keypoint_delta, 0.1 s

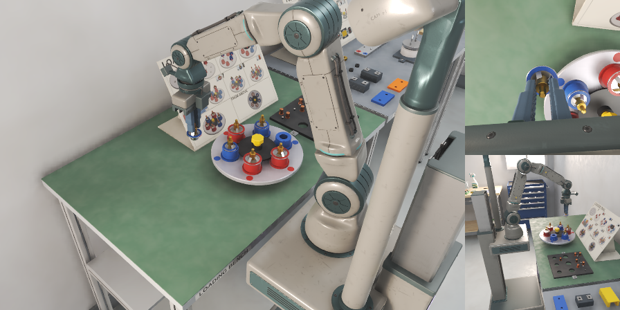R -106 713 972, 0 100 1, 55 0 84, 15. Base. Camera 885, 0 64 76, 100 0 0

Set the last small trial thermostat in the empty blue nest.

R567485495510500511494500486
